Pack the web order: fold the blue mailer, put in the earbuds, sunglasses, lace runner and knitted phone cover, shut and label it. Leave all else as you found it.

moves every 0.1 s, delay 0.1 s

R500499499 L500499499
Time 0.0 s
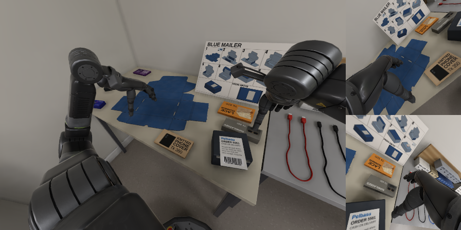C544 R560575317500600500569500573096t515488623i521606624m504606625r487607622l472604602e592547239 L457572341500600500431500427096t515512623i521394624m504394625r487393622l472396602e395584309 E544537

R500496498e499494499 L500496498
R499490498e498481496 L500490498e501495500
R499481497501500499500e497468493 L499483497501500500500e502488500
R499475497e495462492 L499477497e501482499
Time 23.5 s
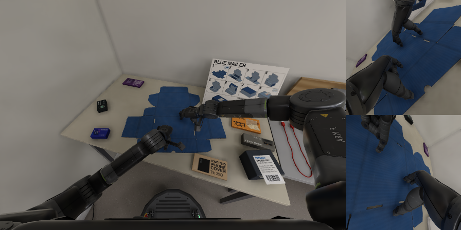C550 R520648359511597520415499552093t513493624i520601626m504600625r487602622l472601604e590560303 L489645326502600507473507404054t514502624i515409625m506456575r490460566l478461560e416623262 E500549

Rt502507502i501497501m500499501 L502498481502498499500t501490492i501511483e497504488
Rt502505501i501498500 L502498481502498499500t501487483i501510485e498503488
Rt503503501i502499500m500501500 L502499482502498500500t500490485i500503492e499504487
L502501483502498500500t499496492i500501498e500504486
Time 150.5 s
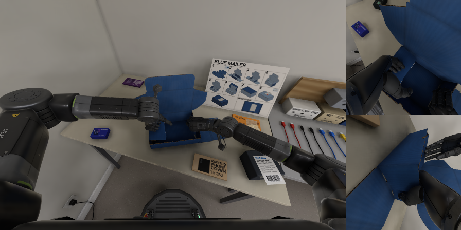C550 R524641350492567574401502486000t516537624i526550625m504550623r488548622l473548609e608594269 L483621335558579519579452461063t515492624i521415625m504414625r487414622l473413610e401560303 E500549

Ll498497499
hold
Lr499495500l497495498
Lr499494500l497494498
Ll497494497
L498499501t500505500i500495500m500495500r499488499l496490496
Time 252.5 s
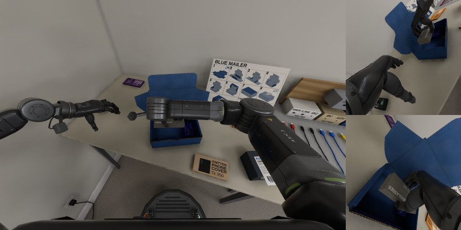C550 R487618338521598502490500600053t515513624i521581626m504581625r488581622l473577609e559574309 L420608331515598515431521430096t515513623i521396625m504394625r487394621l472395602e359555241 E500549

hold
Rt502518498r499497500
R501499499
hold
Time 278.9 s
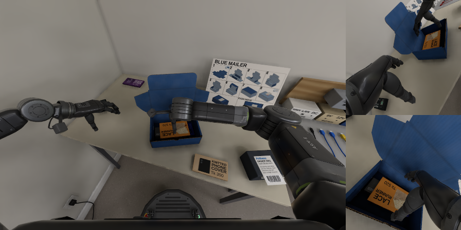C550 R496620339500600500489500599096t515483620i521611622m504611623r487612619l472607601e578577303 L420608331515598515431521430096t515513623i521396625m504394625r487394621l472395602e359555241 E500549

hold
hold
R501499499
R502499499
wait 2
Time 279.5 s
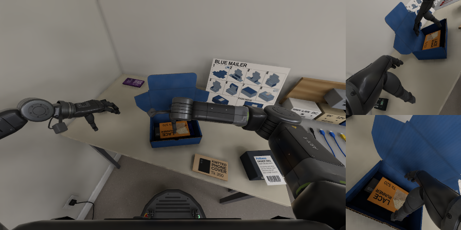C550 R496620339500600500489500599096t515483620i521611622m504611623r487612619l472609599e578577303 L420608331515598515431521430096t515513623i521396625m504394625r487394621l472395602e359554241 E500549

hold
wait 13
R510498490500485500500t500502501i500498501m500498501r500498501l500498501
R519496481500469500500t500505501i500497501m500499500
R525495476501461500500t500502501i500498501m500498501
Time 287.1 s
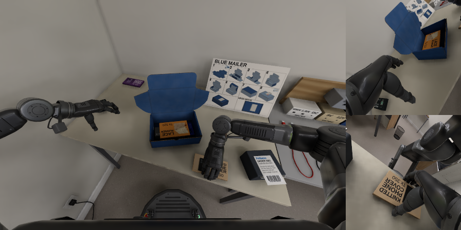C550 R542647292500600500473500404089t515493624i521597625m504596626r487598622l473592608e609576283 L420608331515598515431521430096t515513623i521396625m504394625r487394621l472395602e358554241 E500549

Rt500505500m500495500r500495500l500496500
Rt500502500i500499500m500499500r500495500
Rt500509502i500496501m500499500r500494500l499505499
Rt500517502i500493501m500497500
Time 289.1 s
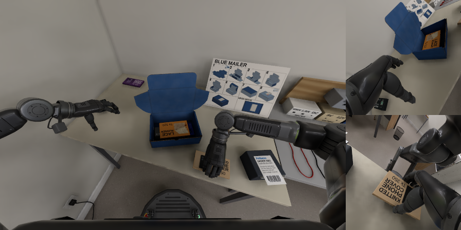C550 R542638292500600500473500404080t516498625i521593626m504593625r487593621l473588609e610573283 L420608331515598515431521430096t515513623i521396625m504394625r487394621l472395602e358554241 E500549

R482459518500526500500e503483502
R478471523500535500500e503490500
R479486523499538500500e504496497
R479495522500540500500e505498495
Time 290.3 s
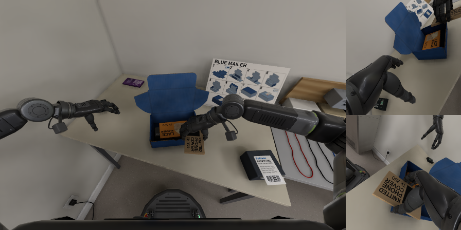C550 R518621316501600499401501513080t515498625i521593626m504593625r488593621l473588609e612566283 L420608331515598515431521430096t515513623i521396625m504394625r487394621l472395602e358554241 E500549

R478498522501539500500
R478499522501539500500
R477498523501540500500
R477497524501540500500 Lt500499500
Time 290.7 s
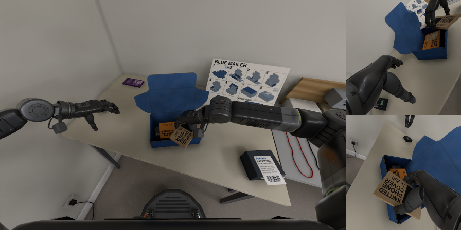C550 R509621325501600499422501563080t515498625i521593626m504593625r488593621l473588609e604569290 L420608331515598515431521430096t515513623i521396625m504394625r487394621l472395602e358554241 E500549

R477497523501540500500
R478498523502540500500t500518501r500496501e450511525
R479501521501537499500
R487513515501524499500
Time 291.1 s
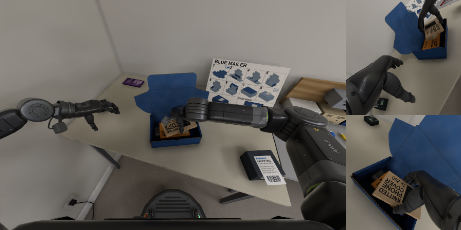C550 R499620335499600499468501595080t515498625i521593626m504593625r488593621l473588609e587574300 L420608331515598515431521430096t515512623i521396625m504394625r487394621l472395602e358554241 E500549

R495526508
R501531504t500518501r500497500
R502527502501500500500
R501521501
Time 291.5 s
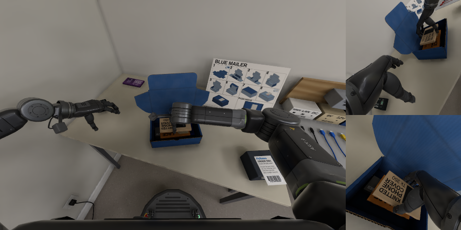C550 R496628339500600499489501599080t515498625i521593626m504593625r487593622l473588609e578580302 L420608331515598515431521430096t515512623i521396625m504394625r487394621l472395602e359554241 E500549

R500516500
R500509499e499502499
R501503499
hold
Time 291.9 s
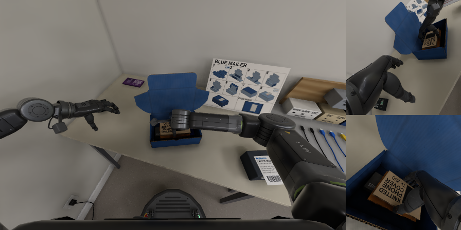C550 R496636340500600500489500599080t515498625i521593626m504593625r487593622l473588609e577584301 L420608331515598515431521430096t515512623i521396625m504394625r487394621l472395602e359554241 E500549

hold
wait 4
Rt501512501i500494500m500496500r500498500
Rt500503500i500499500m500499500r500499500l500501500
Rt500499500i500501500m500501500r500501500
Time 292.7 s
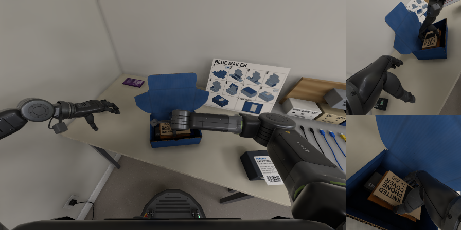C550 R496636340500600500489500599080t515498625i521593626m504593625r487593622l473588609e577583301 L420608331515598515431521430096t515512623i521396625m504394625r487394621l472395602e359555241 E500549

Rt499499500i500501500m500502500r500502500l500502499
Rt500499500i500502500m500502500r500503500l500502499
Rt500498500i500503500m500503500r500503500l500503499
Rt500495499i500506500m500508500r500508500l500506498
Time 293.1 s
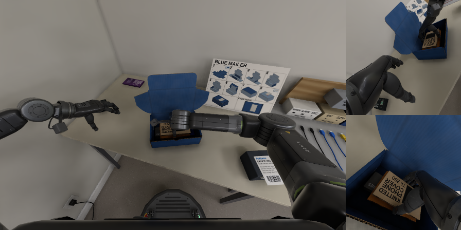C550 R496636340500600500489500599085t515496624i521595625m504595625r487595622l473590609e577583301 L420608331515598515431521430096t515512623i521396625m504394625r487394621l472395602e359555241 E500549

Ri500505500m500507500l499510496
Rt500497500i500504500l499509496
hold
hold
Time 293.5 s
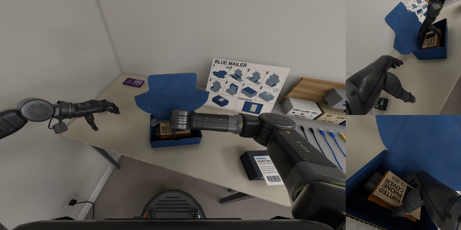C550 R496636340500600500489500599096t515491624i521602625m504603625r487603622l472600605e577583301 L420608331515598515431521430096t515512623i521396625m504394625r487394621l472395602e359555241 E500549

hold
R501497499
R501488499
R501476499
R501461496
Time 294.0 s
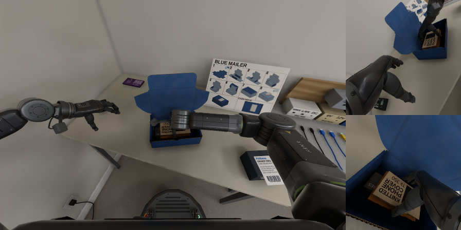C550 R496634340500600500489500599096t515491624i521603625m504603625r487603622l472602604e578583301 L420608331515598515431521430096t515512623i521396625m504394625r487394621l472395602e359554241 E500549

R502457494e501479508
R502471495
R501489498
hold
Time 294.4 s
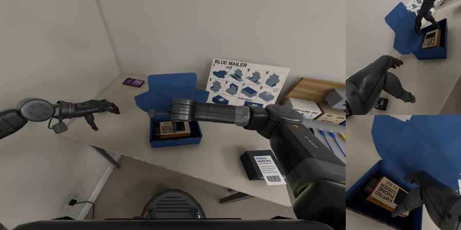C550 R496620338500600501489499599096t515491624i521603625m504603625r487603622l472602604e578576304 L420608331515598515431521430096t515512623i521396625m504394625r487394621l472395602e359554241 E500549

hold
hold
R501499499
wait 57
R501472501500499500500
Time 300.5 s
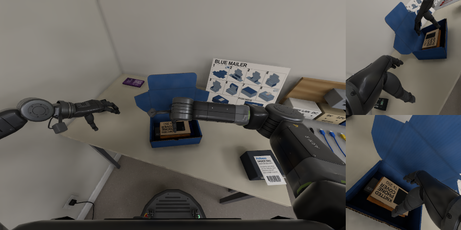C550 R496620338500600500489500599096t515491624i521603625m504603625r487603622l472602604e578576304 L420608331515598515431521430096t515512623i521396625m504394625r487394621l472395602e359554241 E500549

R501446502501498501500
R500430502501497501500e501465509
R501432501501496501500e499462508
R501430502501496501500e497461507
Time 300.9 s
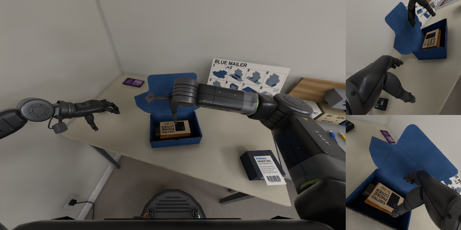C550 R496599339499600501486499599096t515491624i521603625m504603625r487603622l472602604e578568306 L420608331515598515431521430096t515512623i521396625m504394625r487394621l472395602e358555241 E500549

R501431502501496501500e497463505
R501433504501495502500
R501436508502492503500
R500452521505483506500
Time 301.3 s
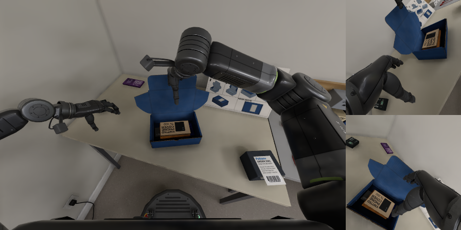C550 R496572341497600503479497598096t515491624i521603625m504603625r487603622l472602604e578553308 L420609331515598515431521430096t515512623i521396625m504394625r487394621l472395602e359555241 E500549

R500470535507473510500
R501488545507468513500
R501500547507467515500
R501517542506470515500
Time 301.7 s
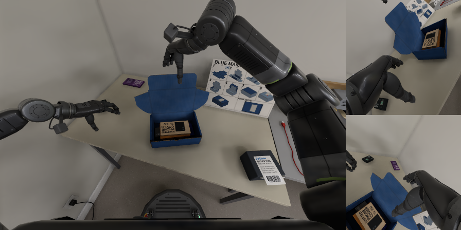C550 R495561356481598507446484583096t515491624i521603625m504603625r487603622l472602604e582553307 L420609331515598515431521430096t515512623i521396625m504394625r487394621l472395602e358555242 E500549

R501532533505476513500
R501543520503484509500
R501545511502490505500
R501530503501495502500
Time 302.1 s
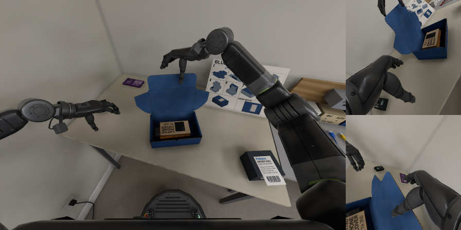C550 R494574367465594503427470562096t515491624i521603625m504603625r487603622l472602604e582567304 L420609331515598515431521430096t515512623i521396625m504394625r487394621l472395602e358555241 E500549

R501512500
hold
hold
hold
hold
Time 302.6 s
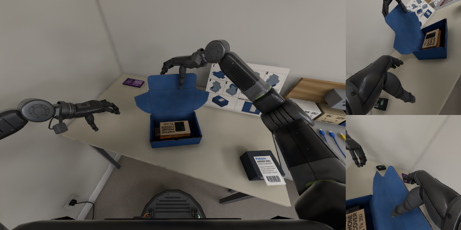C550 R494580368464593503426469560096t515491624i521603625m504603625r487603622l472602604e582572303 L420609331515598515431521430096t515512623i521396625m504394625r487394621l472395602e358555241 E500549

Rt507504501i500504499m500501500
Rt535524501i501511496m500509499r500504499l500501500
Rt556554487i503527486m500525495r499517494l497505497
Rt550578467i505533478m501536487r497524490l494510493
Rt513585453i505529476m501533484r496532481l490516487
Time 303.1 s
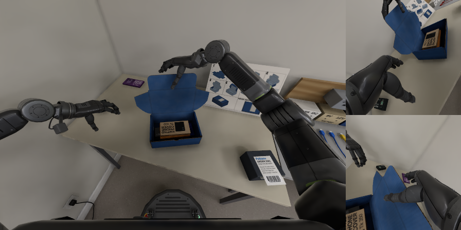C550 R494580368464593503426470560080t563526620i523621617m504621623r487614618l471604603e582572303 L420609331515598515431521430096t515512623i521396625m504394625r487394621l472395602e358555241 E500549

Rt487562463i503515485m501524483r497521486l491516485
Rt480533479i501507492r498513490l494511489
Rm500507493r499507493
Rt492504499i500501499l498504496
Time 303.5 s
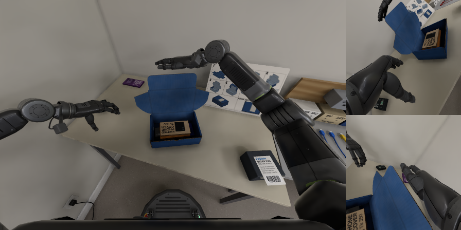C550 R494580368464593503426470560031t561601575i527643597m505651604r483641602l462618591e582572303 L420609331515598515431521430096t515512623i521396625m504394625r487394621l472395602e358555241 E500549

hold
hold
Rt499501499l500500499
hold
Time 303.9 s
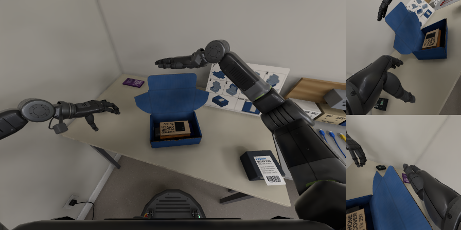C550 R494580368464593503426470560030t555603575i527643597m505653602r483645598l460620588e582572303 L420609331515598515431521430096t515512623i521396625m504394625r487394621l472395602e358555241 E500549

hold
hold
Rl499505494
hold
hold
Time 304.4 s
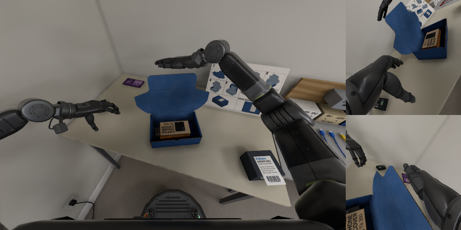C550 R494580368464593503426470560029t555604574i527643597m505653602r483645598l461619590e582572303 L420609331515598515431521430096t515512623i521396625m504394625r487394621l472395602e358555241 E500549

hold
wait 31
Re504494501
Re509485501
Re511479500
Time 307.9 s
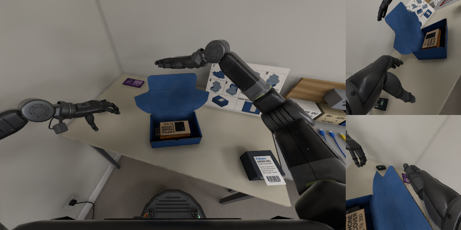C550 R494579368464593503426470560029t555604574i527643597m505653602r483645598l460620588e582571303 L420608331515598515431521430096t515512623i521396625m504394625r487394621l472395602e358555241 E500549

Re510476500
Re509475500
Re508475500
Re507475499
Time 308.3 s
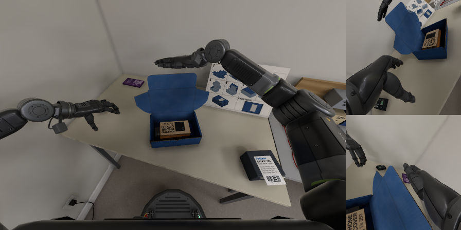C550 R494579368464593503426470560029t555604574i527643597m505653602r483645598l460620588e586561304 L420608331515598515431521430096t515512623i521396625m504394625r487394621l472395602e358554241 E500549

Re505481499
hold
hold
hold
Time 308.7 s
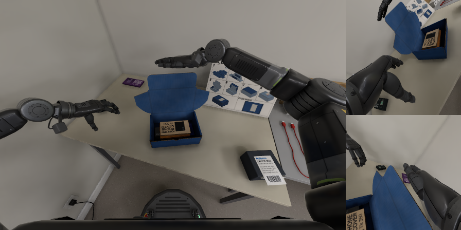C550 R494579368464593503426470560029t555604574i527643597m505653602r483645598l460620588e588554303 L420608331515598515431521430096t515512623i521396625m504394625r487394621l472395602e358554241 E500549

hold
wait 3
R501507498
R501516497
R502522496
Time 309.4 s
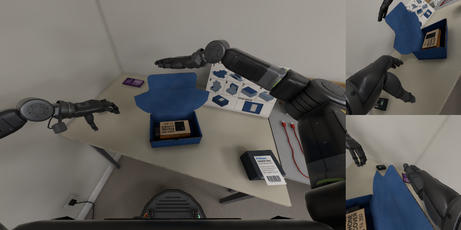C550 R494581368464593503426470560029t555604574i527643597m505654602r483645598l460620588e589554303 L420608331515598515431521430096t515512623i521396625m504394625r487394621l472395602e358554241 E500549

R502519494
R503512486501500501500
R503505478
R504505473502500500500e517496490
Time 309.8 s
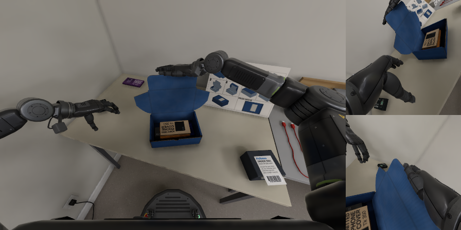C550 R494587364463593504426468559029t555605573i527643597m505654602r483645598l460620588e591558302 L420608331515598515431521430096t515512623i521396625m504394625r487394621l472395602e358554241 E500549

R504506473504500499500t499499502
R505509474507501499500t499499503
R505513476509502500500
R505520477512504499500t499499504
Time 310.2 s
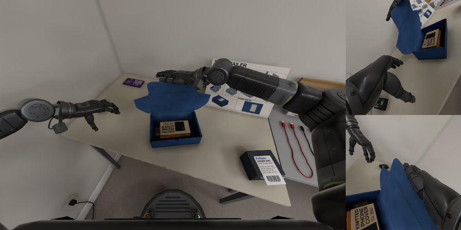C550 R495588355462592511427463558029t556605572i527643597m505654602r483645598l460620588e598557298 L420608331515598515431521430096t515512623i521396625m504394625r487394621l472395602e358555242 E500549

R504527479513507499500t499498504
R504535484512509499500t499498504
R504539492511510499500t496499505
R503535498511510500500t498498505
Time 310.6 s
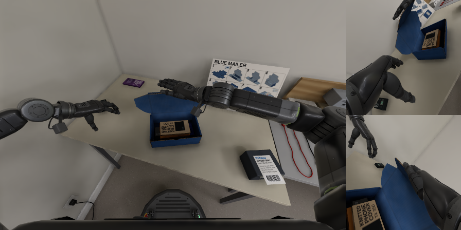C550 R496597348463588531433452557029t557604572i527643597m505654602r483645597l460621588e604567292 L420608331515598515431521430096t515512623i521396625m504394625r487394621l472395602e358555242 E500549

R502530501512509501500t497498506
R502524504514507502500
R502517507517505502500
R502514509518505502500t498499502
